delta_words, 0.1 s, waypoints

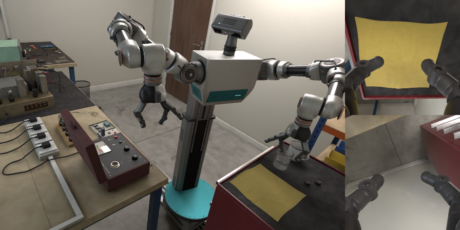R -23 421 692, 7 100 -3, 91 -5 41, 50, tips 0 -35 145, 23 102 129, 0 33 146, -23 102 129. L 576 559 770, 2 100 -3, 59 -3 -80, 50, tips 0 35 145, 23 -103 129, 0 -33 146, -23 -103 129. Base. Camera 1682, 6 48 87, 99 -11 0

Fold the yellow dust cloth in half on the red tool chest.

R down 10 near 5 tipnear 1 ccw 1 tipright 3 close 1t500500500i500499500m500500500r500499500 L away 1 close 1t500500500i500499499m500500500r500499499 B499500500
